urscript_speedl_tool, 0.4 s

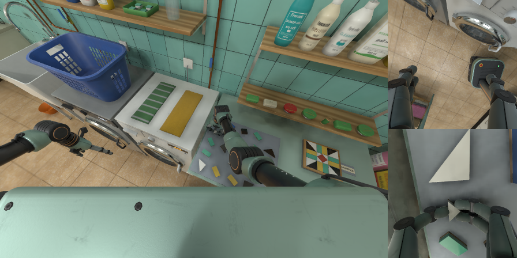R 148 794 430, 0 100 0, 93 0 -38, 8, tips 0 -14 128, 12 12 130, -12 12 130. L -509 644 227, 0 100 0, 100 0 0, 126, tips 0 75 145, 12 -74 147, -12 -74 147. Base. Camera 801, 0 87 50, 100 0 0

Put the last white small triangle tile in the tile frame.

speedl(in_tool([0.000, 0.000, -0.006, 0.00, 0.00, 0.00]), a=5) # right
rq_move(246) # right
set_thumb([0.000, 0.000, 0.000]) # right
set_index([0.000, 0.000, 0.000]) # right
set_middle([0.000, -0.003, 0.000]) # right
speedl(in_tool([0.000, 0.000, 0.000, 0.00, 0.00, 0.00]), a=5) # left
rq_move(0) # left
set_thumb([0.000, 0.000, 0.000]) # left
set_index([0.000, 0.000, 0.000]) # left
set_middle([0.000, 0.000, 0.000]) # left
set_base([0.000, 0.000, 0.000])
